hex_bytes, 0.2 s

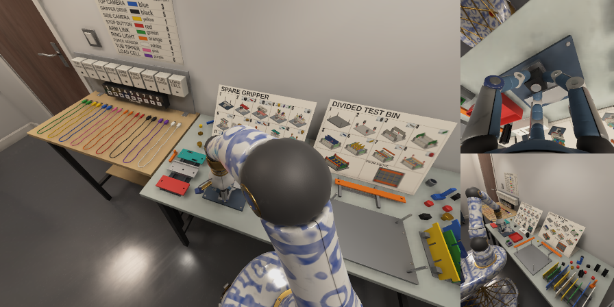R -26 626 363, 4 100 3, -17 -2 99, 26, tips 0 -22 146, 15 10 146, -20 12 148. Base. Camera 1477, 0 75 67, 100 0 0

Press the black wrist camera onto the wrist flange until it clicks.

8017FF80C800800800EB7800800800800800800800800800800800800
